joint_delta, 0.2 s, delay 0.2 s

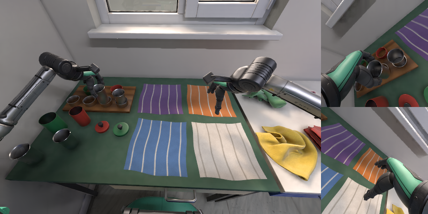R joints 57 60 -54 123 -136 79 -125, 495 -199 943, 0 0 -100, 100 0 0, 96, tips 15 -12 123, 21 106 124, 4 106 125, -13 107 122, -28 104 102. L joints 37 49 -22 100 43 -75 22, 571 320 917, 0 0 -100, -100 1 0, 51, tips 16 -14 124, 23 -80 125, 7 -79 125, -10 -43 56, -22 -42 51. Torso joints 259. Base. Camera 130 3 1309, 66 3 -75, 4 -100 0

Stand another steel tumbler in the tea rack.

R500501500500501500500500 L534467481422485529467485t500485498i500509499m500507499r500500500l501501501 B500500500
